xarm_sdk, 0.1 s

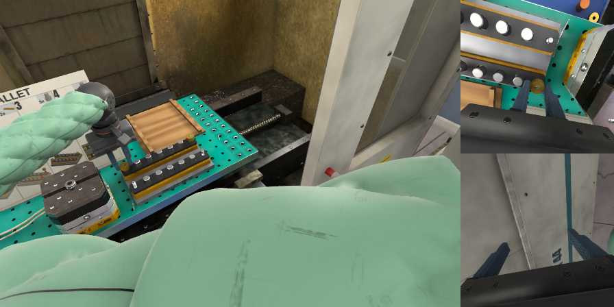R 240 -274 725, 81 8 -58, -57 -10 -81, 110. L 770 396 1018, -1 0 -100, -10 100 0, 26. Base. Camera 135 370 1568, 64 -32 -70, -49 -87 -4
right.set_servo_cartesian([239.5, -274.5, 724.8, -125.4, -1.9, -82.9])
right.set_gripper_position(850)
left.set_servo_cartesian([769.8, 396.0, 1017.7, -180.0, -0.4, -174.5])
left.set_gripper_position(204)
base.move(0.0, 0.0, 0.0)

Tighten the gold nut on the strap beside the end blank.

right.set_servo_cartesian([239.5, -274.6, 724.7, -125.4, -1.8, -82.9])
left.set_servo_cartesian([769.2, 396.0, 1017.8, -179.9, -0.4, -182.4])
left.set_gripper_position(1)
